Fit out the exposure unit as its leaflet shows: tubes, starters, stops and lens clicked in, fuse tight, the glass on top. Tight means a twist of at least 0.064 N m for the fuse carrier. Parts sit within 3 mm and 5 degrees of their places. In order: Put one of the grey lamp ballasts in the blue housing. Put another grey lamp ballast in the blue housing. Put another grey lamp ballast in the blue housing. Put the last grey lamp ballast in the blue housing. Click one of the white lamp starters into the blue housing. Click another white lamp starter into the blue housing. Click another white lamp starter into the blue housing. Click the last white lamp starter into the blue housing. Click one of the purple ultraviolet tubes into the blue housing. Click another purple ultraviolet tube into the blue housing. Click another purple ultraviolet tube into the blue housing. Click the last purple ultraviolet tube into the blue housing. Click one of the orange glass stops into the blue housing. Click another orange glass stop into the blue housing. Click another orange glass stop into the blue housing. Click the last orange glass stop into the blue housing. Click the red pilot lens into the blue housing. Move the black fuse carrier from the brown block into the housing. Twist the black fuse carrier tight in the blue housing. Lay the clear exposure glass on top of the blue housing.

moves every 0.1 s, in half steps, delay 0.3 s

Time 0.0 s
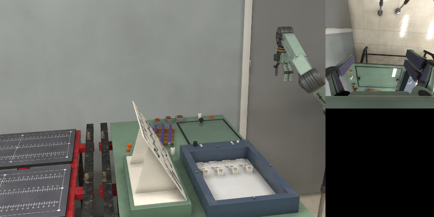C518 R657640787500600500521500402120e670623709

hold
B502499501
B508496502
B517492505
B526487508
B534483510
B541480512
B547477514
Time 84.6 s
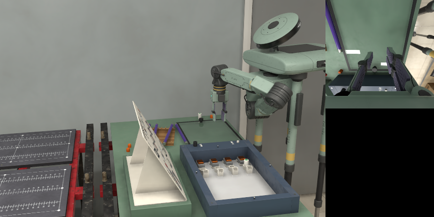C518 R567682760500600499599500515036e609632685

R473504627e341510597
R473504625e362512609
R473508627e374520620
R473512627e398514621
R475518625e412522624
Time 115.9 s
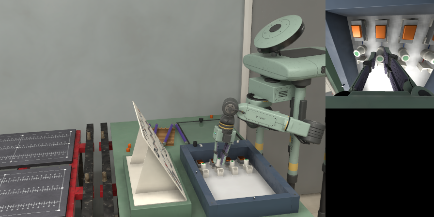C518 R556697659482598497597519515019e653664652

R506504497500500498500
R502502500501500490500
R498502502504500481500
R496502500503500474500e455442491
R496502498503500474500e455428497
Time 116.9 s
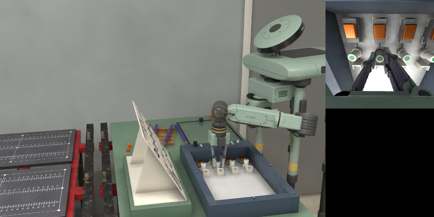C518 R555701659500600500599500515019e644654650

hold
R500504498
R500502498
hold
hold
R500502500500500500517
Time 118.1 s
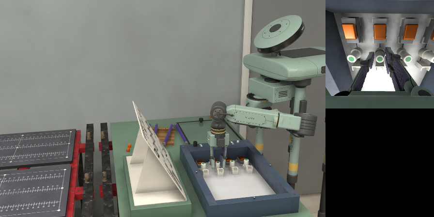C518 R555702659501600500599499515033e644654650

R500460500
R495440513500502500500
R485430532500504500500
R470432557500506500500
R456444583500506500500
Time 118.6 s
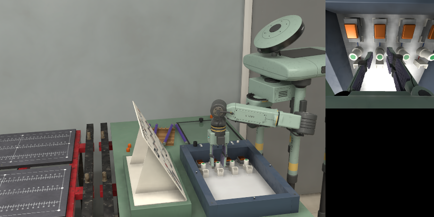C518 R555696659500600500599500515036e643650651

R448456600500508500500e426448504
R445470606502510500500e420450508
R443480610502510500500
R441486613502510500500e398478506
R443490610502510500492e388498503
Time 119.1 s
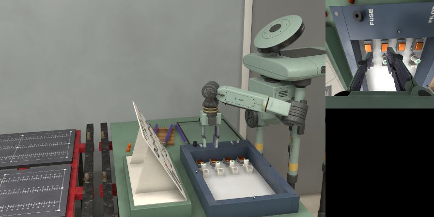C518 R545681679500600499600500509036e627638652

R443494612502510502500e385498512
R443498612500512502500e377506519
R443500612500512502500e378504531
R441504611502512500500e383502540
R441506613502512502500e376514549
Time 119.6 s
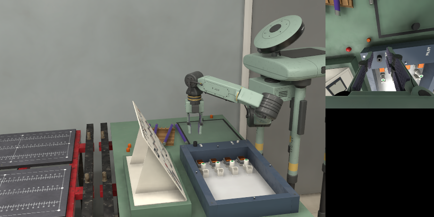C518 R531678705501600500600499501031e603634654

R443510610500510502500e387512556
R441514613502510502500
R441520613502508502500
R445528610500508502500
R453542593500508502500
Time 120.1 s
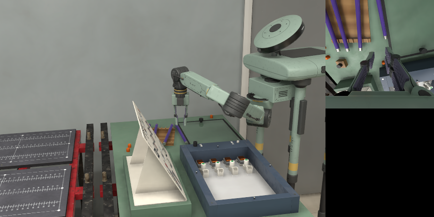C518 R516679735501600500600499490028e571636666

R463552570502506502500
R472556543
R486550518
R496538502
R500526498500502502500
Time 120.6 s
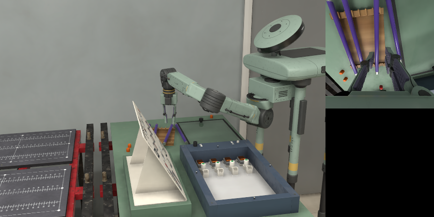C518 R504688761501600500599499483028e550637685

R500514498
hold
hold
hold
hold
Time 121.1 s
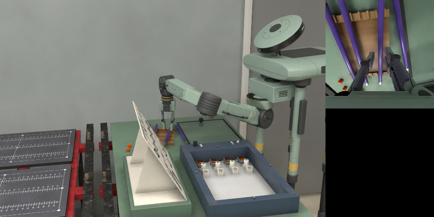C518 R502697764500600500598500482028e548641686

hold
R500512502
R502524504500498500500
R502532502
R502532502
R502524500
R500514500500500500472
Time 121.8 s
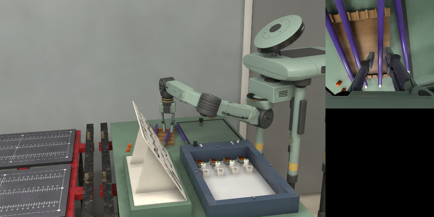C518 R502700764500600500599500483028e547642686

R500506500
R500504500
hold
R500498500
R500492500
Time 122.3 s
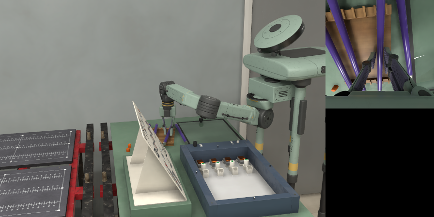C518 R502705764500600500599500483015e547644685

R500480500
R500462500
R500448500
R500450500
R500460500
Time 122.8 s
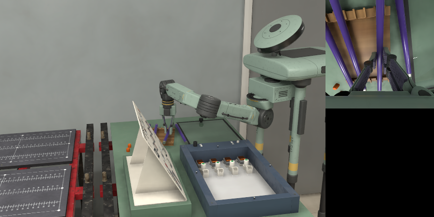C518 R502702764500600500599500483015e547643685

R502480500
R500494500
hold
hold
hold
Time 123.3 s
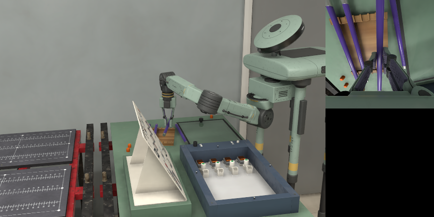C518 R502692764500600500599500483015e548639686

R509480489e507502489
R519460472500498500500e513512474
R536454442e535510450
R552462416502496498500
R562472403502494498500
R566478399500494498500
R568484395500494498500e603496425
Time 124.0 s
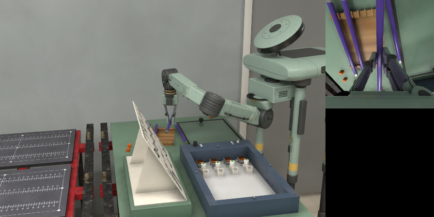C518 R507686758499600500599501484015e552640681

R567488393500494498500e609502430
R571490390500492498500
R571494390502492496500
R569496390502492496500e624518453
R568496395500494498500e640488474
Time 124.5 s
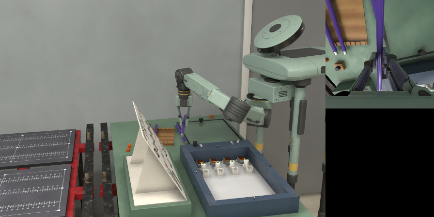C518 R525680728499600502599501490015e583642656

R570496396500492498500e639494484
R570496394500492498500e642494495
R569498392502492498500e638494508
R569500392500492498500e630496517
R568502397500492500500e617502524
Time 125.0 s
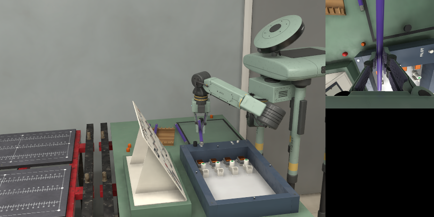C518 R542678702500600503600501497015e612644649

R567504393500492500500e610502531
R569504392500492500500e598500536
R570504394500492498500e584496538
R568506395500492498500e570502533
R567508393500492498500e560492536
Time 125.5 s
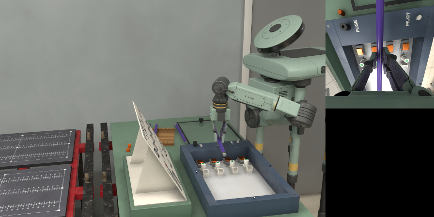C518 R562679671499600505600501504015e650645656

R567510393500494500500e547496531
R567512393500494500500e534510519
R566520395500494500500e528500519
R562528399500494498500e520494516
R552534418498496498500e513508507
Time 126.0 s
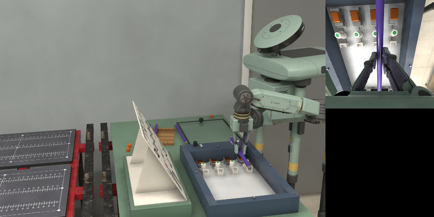C518 R580681643499600506599500511015e665645663

R540540436e510522499
R520542462498498500500e508522497
R507538485
R500530498
R500518500
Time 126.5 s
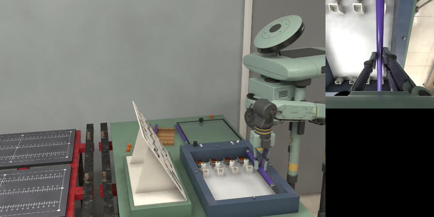C518 R594689621499600506599500515015e669648665

R500508500
hold
hold
hold
hold
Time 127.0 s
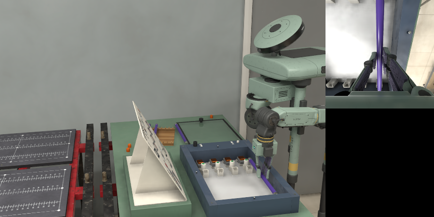C518 R595695620499600506599500515015e670650665

R500508500
R500516500
R500520500
R500518498
R501512494
R501508490
R501508492496500498500
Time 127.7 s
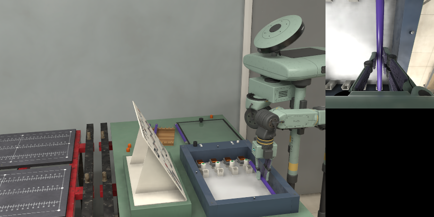C518 R594697620499600506599500515015e670652665

R501512494492500499500
R502512496492500499500
R502510496492500499514
R500508496496500500505
hold
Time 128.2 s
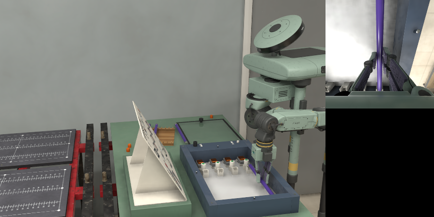C518 R594700620500600504599500515015e670653665

R500500500500500500500
hold
R500502502
R500506504500500500480
hold
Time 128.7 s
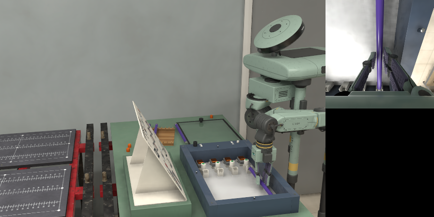C518 R595702619500600500599500515020e671653665

hold
hold
hold
R500504500
R502508500
